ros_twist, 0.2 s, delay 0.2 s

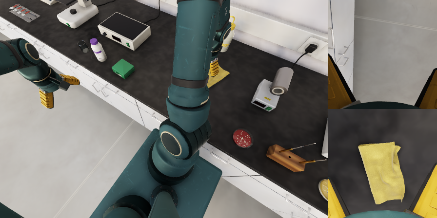R 149 -573 139, 0 0 -100, 93 -36 0, 87. L 529 -85 204, 0 0 -100, 0 100 0, 87. Camera 43 -51 673, 24 -37 -90, -83 -55 0

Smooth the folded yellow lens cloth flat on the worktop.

right_twist: {linear: {x: 0.077, y: -0.042, z: -0.053}, angular: {x: 0.00, y: 0.00, z: 0.00}}
right_gripper: {position: 0.087}
left_twist: {linear: {x: 0.000, y: 0.000, z: 0.000}, angular: {x: 0.00, y: 0.00, z: 0.00}}
left_gripper: {position: 0.087}
